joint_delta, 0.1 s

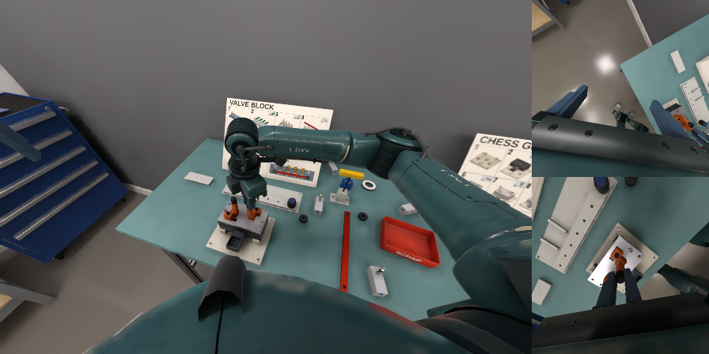R joints 77 19 -81 102 -101 96 -31, 408 -21 1001, 0 0 -100, -93 -38 -1, 15. L joints -3 118 16 111 -70 81 -133, 402 400 1210, 24 8 -97, 34 -94 0, 110. Torso joints 467. Base. Head -10 45. Camera 108 -14 1398, 70 -12 -71, -17 -98 0

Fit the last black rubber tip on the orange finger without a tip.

R499502499501500499500486 L499501501499501500499500 B500500500
